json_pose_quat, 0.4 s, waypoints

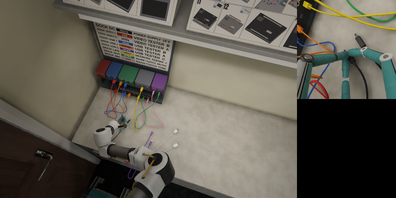R 635 -22 27, 67 -2 -74, -74 3 -67, 1, tips 0 -1 198, 9 4 200, -10 4 199. Base. Camera 300 -313 1097, 44 15 -88, 34 -94 1
{"arm": {"position": [0.635, -0.022, 0.027], "rotation": [0.251, -0.649, 0.671, -0.256], "gripper": 0.001, "thumb": [0.000, -0.001, 0.198], "index": [0.009, 0.004, 0.200], "middle": [-0.010, 0.004, 0.199]}, "base": [0.000, 0.000, 0.000]}

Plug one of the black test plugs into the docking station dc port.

{"arm": {"position": [0.631, -0.019, 0.017], "rotation": [0.250, -0.649, 0.671, -0.256], "gripper": 0.000, "thumb": [0.000, 0.004, 0.196], "index": [-0.004, -0.002, 0.196], "middle": [0.001, 0.000, 0.196]}}
